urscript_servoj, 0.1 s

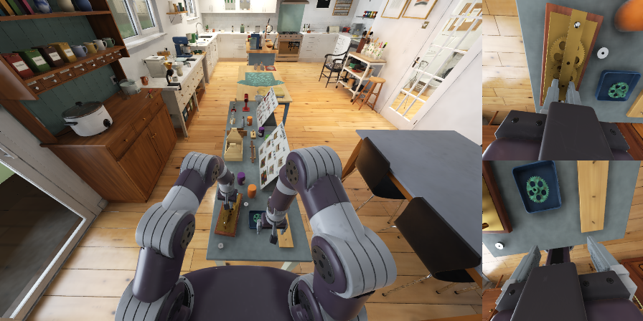R joints -12 16 41 115 1 8 11, 323 -131 134, 0 0 -100, 0 -100 0, 94. L joints -16 45 26 80 1 29 6, 476 66 94, -1 0 -100, -16 -99 0, 18. Torso joints 809. Base. Camera 25 0 868, 72 0 -70, 0 -100 0
servoj([-0.2167, 0.2831, 0.7122, 2.0087, 0.0201, 0.1368, 0.1988]) # right
rq_move(1) # right
servoj([-0.2838, 0.7905, 0.4614, 1.3960, 0.0110, 0.4974, 0.1123]) # left
rq_move(207) # left
set_torso([0.809])
set_base([0.000, 0.000, 0.0000])

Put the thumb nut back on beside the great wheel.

servoj([-0.2831, 0.7957, 0.4611, 1.3920, 0.0074, 0.4979, 0.1173]) # left
rq_move(236) # left
set_base([0.000, 0.000, 0.0002])
